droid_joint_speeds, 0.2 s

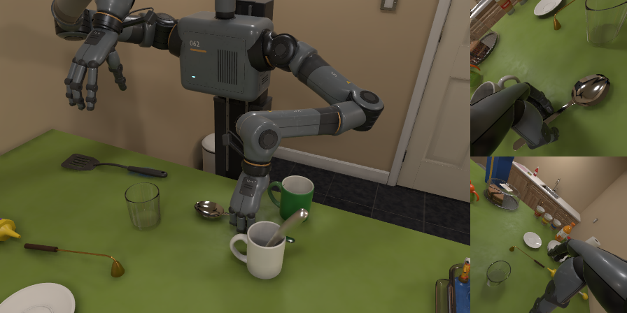R joints 90 52 -51 91 -111 94 -126, 576 -39 308, 0 0 -100, 100 0 0, 96, tips 17 -13 122, 29 106 124, 6 107 125, -18 107 121. L joints 27 68 -30 117 63 -85 44, 518 288 31, -38 0 -92, -92 0 38, 28, tips 17 -24 123, 25 -69 124, 6 -69 124, -15 -69 121. Torso joints 673. Camera 1158 544 628, -78 -35 -53, -42 91 2

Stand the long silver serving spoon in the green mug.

[0.00, 0.00, 0.00, -0.01, 0.00, 0.00, 0.00, 0.00, 0.000, 0.000, 0.000, 0.000, 0.000, 0.000, 0.000, 0.000, 0.000, 0.000, 0.000, 0.000, -0.02, -0.02, -0.04, -0.03, -0.05, 0.05, -0.01, 0.71, 0.000, 0.000, 0.000, 0.000, 0.000, 0.000, 0.000, 0.000, 0.000, 0.000, 0.000, 0.000, 0.000]
